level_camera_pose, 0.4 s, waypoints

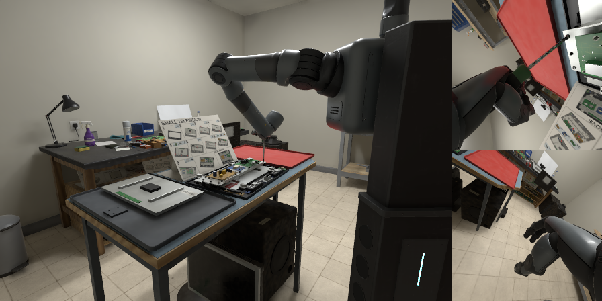R 983 186 1140, 0 100 0, -53 0 84, 63, tips 16 7 123, 27 86 125, 6 86 125, -16 86 121. L 151 199 1285, -70 22 68, -71 -32 -63, 0, tips 23 -35 95, 24 -40 68, 6 -39 66, -13 -36 59. Base. Camera 370, 0 22 98, 100 1 0
R746546535500600500447500584063t500500500i500500500m500500500r500500500 L538550571430522568429468437000t500500500i500500500m500500500r500500500 B500500500

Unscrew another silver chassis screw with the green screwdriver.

R746547535500600500447500584062t500501500i500499500m500501500 L533550566407520532463469412000t500499499i500499498m500498496r500499498
